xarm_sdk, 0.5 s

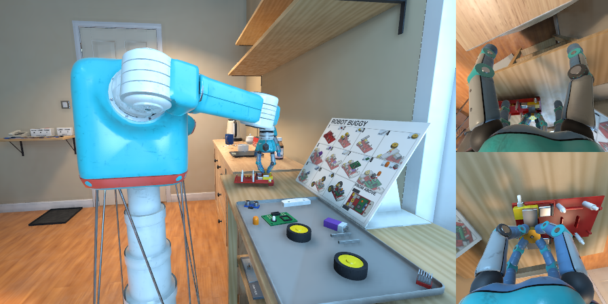R 468 104 870, -1 0 -100, -33 95 0, 18, tips 0 -15 123, 15 0 123, 0 16 123, -16 0 122. L 551 258 913, 0 0 -100, 96 27 0, 126, tips 0 73 123, 72 0 123, 0 -73 123, -72 0 123. Base. Camera 63 -761 1111, 27 95 -17, 96 -27 -1
right.set_servo_cartesian([468.0, 103.7, 869.7, 180.0, -0.4, -161.0])
right.set_gripper_position(123)
right.move_thumb(0.0, -15.2, 122.7)
right.move_index(15.4, 0.0, 122.5)
right.move_middle(0.0, 16.3, 122.8)
right.move_ring(-16.3, 0.0, 122.2)
left.set_servo_cartesian([551.2, 258.0, 912.9, -179.8, 0.1, 105.8])
left.set_gripper_position(850)
left.move_thumb(0.0, 73.1, 123.4)
left.move_index(72.2, 0.0, 123.1)
left.move_middle(0.0, -72.7, 123.4)
left.move_ring(-72.5, 0.0, 123.4)
base.move(0.0, 0.0, 0.0)

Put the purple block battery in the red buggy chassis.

right.set_servo_cartesian([467.8, 103.4, 871.5, 180.0, -0.1, -127.7])
right.set_gripper_position(24)
right.move_thumb(-1.0, 9.8, 105.7)
right.move_index(-18.6, 1.0, 94.5)
right.move_middle(-3.0, -19.6, 93.8)
right.move_ring(18.7, 1.0, 95.2)
left.set_servo_cartesian([551.0, 258.0, 913.1, -179.8, 0.1, 105.8])
left.move_thumb(0.0, 73.5, 122.8)
left.move_index(72.4, 0.0, 122.9)
left.move_middle(0.0, -72.8, 123.5)
left.move_ring(-72.8, 0.0, 123.2)
